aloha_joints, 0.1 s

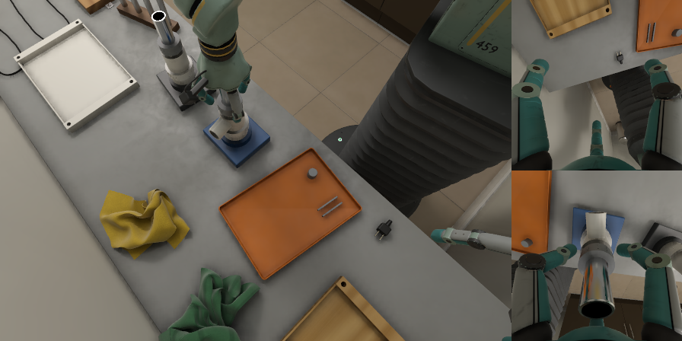R joints 99 71 -90 109 -126 120 -61, 426 -408 1020, 0 -1 -100, -52 -86 1, 68, tips 0 -42 147, 36 21 147, -37 21 147. L joints 111 27 -90 98 -111 119 -59, 477 105 1121, 0 0 -100, 0 -100 0, 142, tips 0 82 147, 71 -41 147, -71 -41 147. Torso joints 375. Base. Camera 657 -151 1511, -26 -22 -94, -59 81 -3
[1.930, 0.477, -1.578, 1.705, -1.936, 2.073, -1.026, 1.00, 0.000, 0.082, 0.147, 0.071, -0.041, 0.147, -0.071, -0.041, 0.147, 1.732, 1.238, -1.578, 1.905, -2.200, 2.091, -1.067, 0.48, 0.000, -0.042, 0.147, 0.036, 0.021, 0.147, -0.037, 0.021, 0.147, 0.375, 0.000, 0.000, 0.000]

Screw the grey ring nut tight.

[1.930, 0.477, -1.578, 1.705, -1.936, 2.073, -1.026, 1.00, 0.000, 0.082, 0.147, 0.071, -0.041, 0.147, -0.071, -0.041, 0.147, 1.787, 1.234, -1.648, 1.902, -2.171, 2.060, -1.646, 0.48, 0.000, -0.042, 0.147, 0.037, 0.021, 0.146, -0.037, 0.021, 0.147, 0.375, 0.000, 0.000, 0.000]
